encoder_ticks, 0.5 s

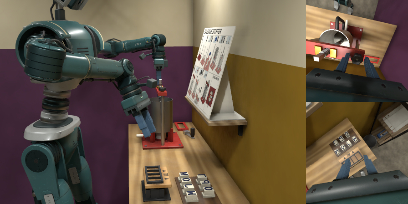R joints 85 70 -100 136 -127 78 86, 392 -266 1026, 41 -10 -91, -23 -97 0, 40. L joints 42 81 -35 114 -93 99 37, 371 405 1083, 1 0 -100, -13 99 0, 44. Torso joints 502. Base. Camera 504 -1284 1326, -10 98 -20, 100 9 -1
3018,2840,910,3598,604,2938,3023,40,2521,2971,1652,3347,988,3172,2467,44,502,0,0,2048

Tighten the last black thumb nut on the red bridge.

3018,2840,910,3598,604,2938,3023,40,2521,2972,1652,3347,989,3171,2465,41,502,0,0,2048
